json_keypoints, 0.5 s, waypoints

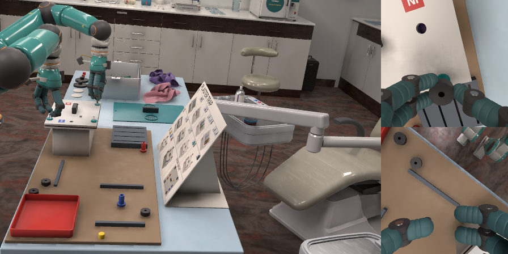R 353 -90 200, 1 -1 -100, -64 77 -1, 19, tips 0 -19 130, 12 17 131, -12 17 131. L 473 224 168, -2 -6 -100, 32 94 -6, 16, tips 0 17 145, 12 -15 146, -12 -19 146. Base. Camera 571 -1431 720, 14 92 -37, 99 -11 10
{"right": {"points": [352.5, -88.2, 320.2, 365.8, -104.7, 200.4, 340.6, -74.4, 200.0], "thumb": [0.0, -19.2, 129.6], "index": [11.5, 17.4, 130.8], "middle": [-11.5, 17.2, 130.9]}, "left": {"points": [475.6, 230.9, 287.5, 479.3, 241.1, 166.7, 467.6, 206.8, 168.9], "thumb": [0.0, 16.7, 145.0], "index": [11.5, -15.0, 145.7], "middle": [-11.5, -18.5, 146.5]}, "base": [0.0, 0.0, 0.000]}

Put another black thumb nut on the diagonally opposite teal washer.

{"right": {"points": [352.0, -87.8, 320.3, 366.1, -105.1, 200.7, 340.7, -74.7, 199.9], "thumb": [0.0, -19.0, 129.7], "index": [11.5, 16.8, 130.7], "middle": [-11.5, 17.0, 130.9]}, "left": {"points": [475.7, 231.1, 273.8, 476.7, 233.6, 153.4, 470.2, 214.7, 154.6], "thumb": [0.0, -1.7, 136.8], "index": [11.5, -3.3, 141.4], "middle": [-11.5, -0.1, 139.0]}, "base": [-0.2, -0.4, 0.000]}
